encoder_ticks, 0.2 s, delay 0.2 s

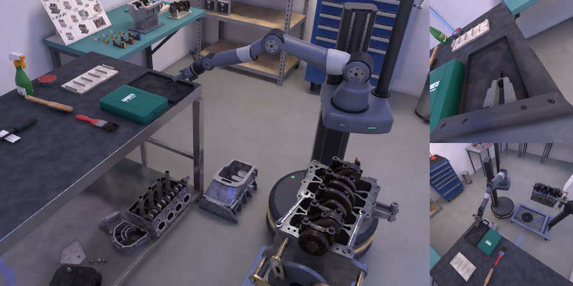R joints 104 87 25 1 14 -168, -149 -821 855, -20 -79 -58, -91 36 -19, 13. Torso joints 530. Base. Camera 1714 -376 1864, -80 -10 -60, -14 99 2
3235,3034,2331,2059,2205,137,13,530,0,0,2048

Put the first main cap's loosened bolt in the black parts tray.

3234,3033,2335,2045,2200,148,26,530,0,0,2048
